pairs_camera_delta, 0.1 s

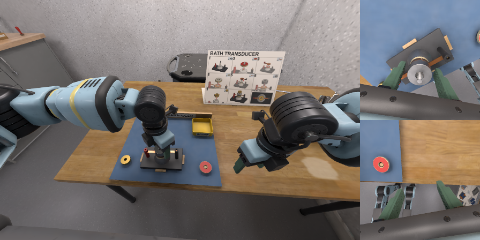R 209 140 363, 0 69 72, 98 -14 14, 67. L -69 107 441, 0 69 72, 67 54 -52, 59. Base. Camera 480, 0 -69 -72

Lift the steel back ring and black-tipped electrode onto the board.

R: position x=+0 y=+0 z=+0 | L: position x=+0 y=+0 z=+0 grip=-8 | base forward=+0 left=+0 turn_left=+0.0
